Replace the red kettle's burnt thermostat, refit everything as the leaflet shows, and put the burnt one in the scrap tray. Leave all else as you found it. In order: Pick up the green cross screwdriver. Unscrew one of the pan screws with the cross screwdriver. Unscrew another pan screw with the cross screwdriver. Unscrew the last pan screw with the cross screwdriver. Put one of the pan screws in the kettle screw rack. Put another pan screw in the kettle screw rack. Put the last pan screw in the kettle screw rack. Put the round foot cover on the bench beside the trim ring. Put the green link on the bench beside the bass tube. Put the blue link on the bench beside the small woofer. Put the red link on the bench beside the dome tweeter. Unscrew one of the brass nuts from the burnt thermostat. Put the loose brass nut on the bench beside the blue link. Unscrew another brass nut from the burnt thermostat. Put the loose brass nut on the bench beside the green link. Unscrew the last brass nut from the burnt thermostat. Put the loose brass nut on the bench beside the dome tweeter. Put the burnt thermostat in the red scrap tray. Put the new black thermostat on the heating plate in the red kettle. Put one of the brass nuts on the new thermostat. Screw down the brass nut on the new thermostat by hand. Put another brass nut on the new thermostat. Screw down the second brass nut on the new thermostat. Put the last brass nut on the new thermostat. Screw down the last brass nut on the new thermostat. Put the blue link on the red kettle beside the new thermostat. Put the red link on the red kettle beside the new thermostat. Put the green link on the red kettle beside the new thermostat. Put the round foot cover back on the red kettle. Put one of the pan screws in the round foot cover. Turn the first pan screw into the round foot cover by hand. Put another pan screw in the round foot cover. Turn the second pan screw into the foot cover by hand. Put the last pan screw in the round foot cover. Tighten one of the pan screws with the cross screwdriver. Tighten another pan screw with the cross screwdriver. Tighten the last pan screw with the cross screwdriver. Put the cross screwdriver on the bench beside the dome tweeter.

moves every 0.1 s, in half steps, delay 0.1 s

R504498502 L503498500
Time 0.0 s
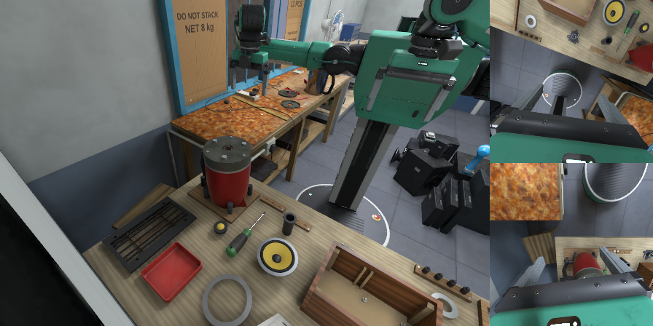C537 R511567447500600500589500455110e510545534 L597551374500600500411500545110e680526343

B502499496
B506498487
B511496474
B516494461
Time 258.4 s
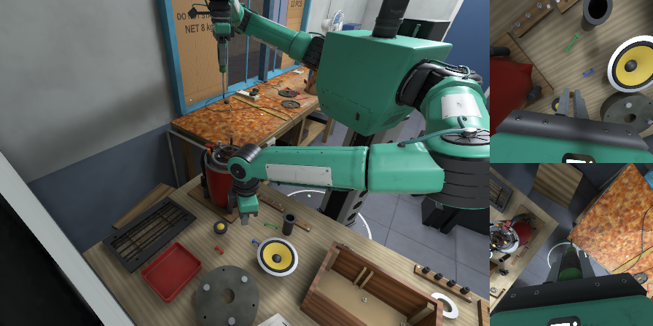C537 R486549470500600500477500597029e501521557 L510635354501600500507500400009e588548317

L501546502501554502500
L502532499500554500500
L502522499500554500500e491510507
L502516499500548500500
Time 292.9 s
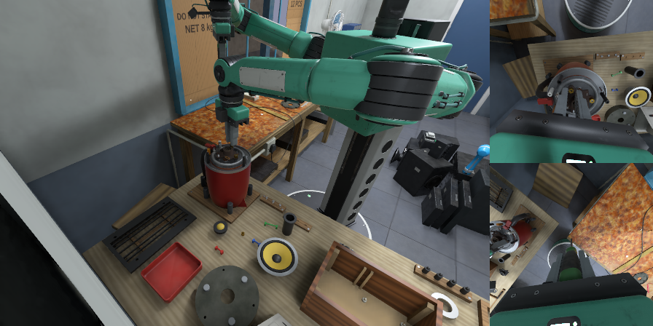C537 R486549470500600500477500597029e501521557 L498592401500600500544500410015e567526339

L503500500500600500500e497512500
L502498499500600500500
L502498499501600502500
L503500500501600502500
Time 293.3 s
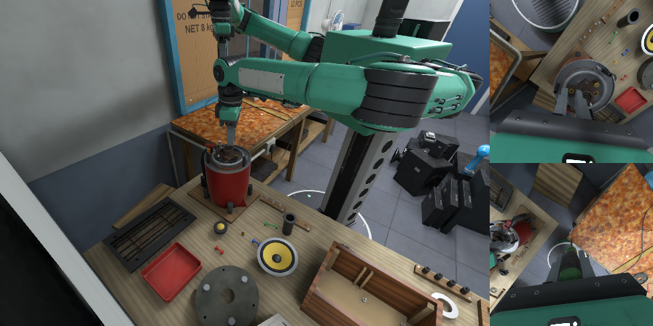C537 R486549470500600500477500597029e501521557 L498592401500600500470500405015e567528339

L504500499500600500500
L503498500500600500500
L503498500500600500500
L503498498500598500500e498504501
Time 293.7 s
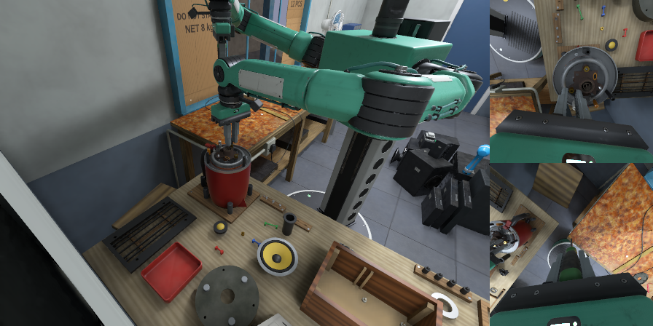C537 R486549470500600500477500597029e501521557 L498592401500600500412500452015e566531338

L503506498500600500500
L504512499501600502500
L506516501501600502500
L504516499500600500500
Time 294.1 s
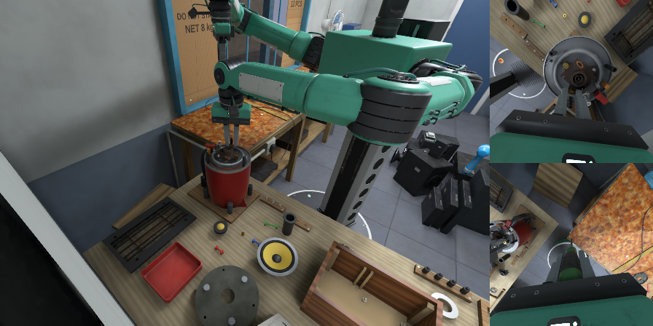C537 R486549470500600500477500597029e501521557 L498595401500600500403500526015e567534338

L504510499500600500500
L503500500500596500500
L503498500500562500500
L502498499500522500485
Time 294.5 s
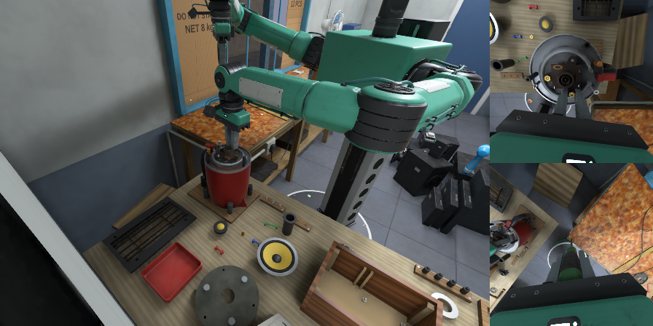C537 R486549470500600500477500597029e501521557 L498596401500600500438500578015e566536337

hold
hold
hold
L502498499500496500500
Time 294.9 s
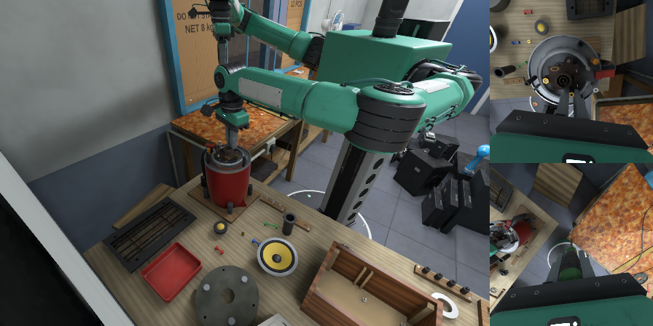C537 R486549470500600500477500597029e501521557 L498596401500600500439500579009e566537338

L502498499500462500500
L503498500498422501500
L503498500498404501500e500488503
L504498499500400500500
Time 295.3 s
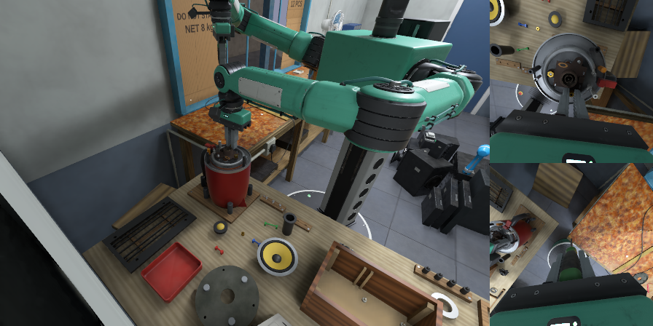C537 R486549470500600500477500597029e501521557 L498596401500600500409500542009e566535338

L503498498500400500500
L502498496500402500500
L503498498500400500500
L503498498500398500500
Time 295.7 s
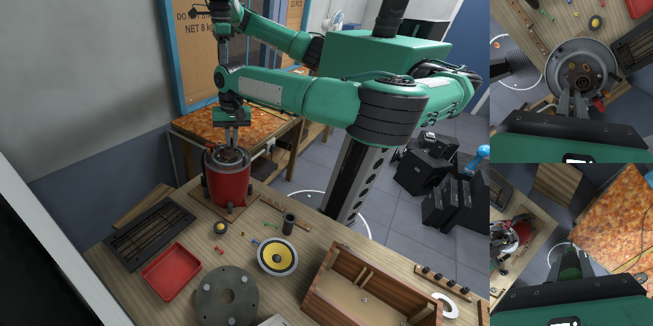C537 R486549470500600500477500597029e501521557 L498596401500600500405500468009e566534338

L503498498500400500500
L503498498498400501500e498490504
L504498499498400501500
L504498499500400500500
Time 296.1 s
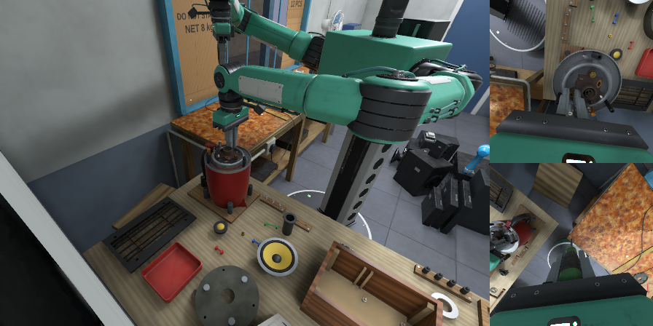C537 R486549470500600500477500597029e501521557 L498596401500600500454500411009e566532338

L504498499500400500500e496486508
L503498500500400500500
L503498500500400500500
L503498500500400500500
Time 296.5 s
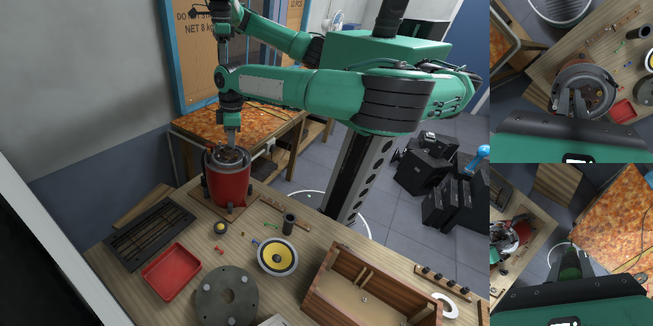C537 R486549470500600500477500597029e501521557 L498596401500600500527500404009e567529339

L503498500500400500500
L503498500500402500500
L503498500500400500500
L503498500500398500500
